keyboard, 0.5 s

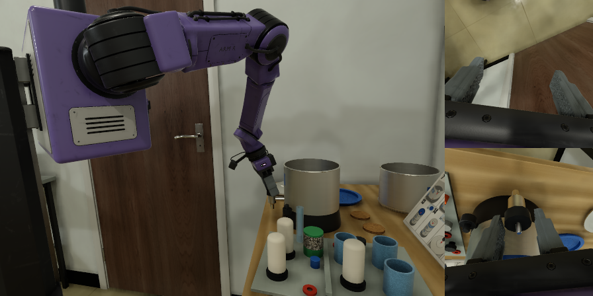R 152 296 822, 36 93 4, -10 0 100, 43. L -344 86 1055, 0 100 0, -63 0 77, 94. Base. Camera 398, -1 17 98, 100 6 0

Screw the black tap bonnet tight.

R> r1 s1 q19 x11
